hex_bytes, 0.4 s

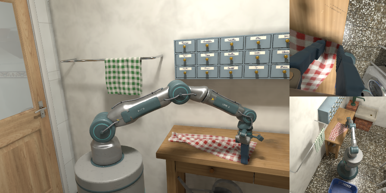R 484 646 1010, -3 99 -10, -52 -10 -85, 37. Camera 1509, -2 25 97, 100 7 0

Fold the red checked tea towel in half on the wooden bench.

7FB78D7EF70F7F57FDC1D
